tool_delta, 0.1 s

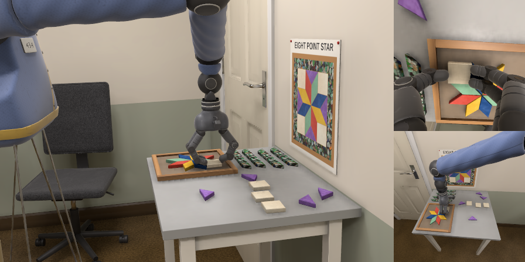R 34 422 1356, 0 100 1, -99 0 -16, 41, tips 0 -33 159, 15 31 160, -15 31 160. Base. Camera 446, -1 22 97, 100 4 0

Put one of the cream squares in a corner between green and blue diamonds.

R500500500500500500485t500504498i500496499m500496499 B500500500
